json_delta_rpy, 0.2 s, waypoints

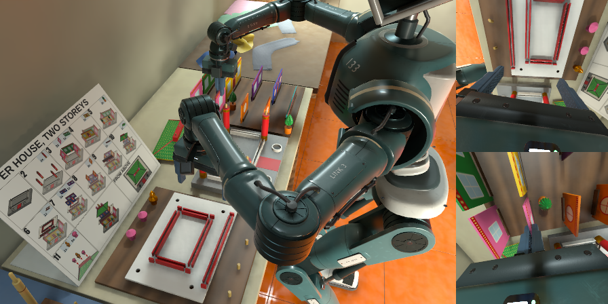R 520 -194 89, 0 0 -100, -100 0 0, 3. L 400 296 140, 0 0 -100, 98 -18 0, 110. Base. Camera 170 835 749, 23 -72 -65, -95 -30 0

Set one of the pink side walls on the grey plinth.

{"right": {"position": {"x": 0.1, "y": 0.1, "z": -0.1}, "grip": 0.00}, "left": {"position": {"x": 20.1, "y": 43.9, "z": -16.5}, "rotation": {"roll": 0.3, "pitch": 0.1, "yaw": 5.9}}}
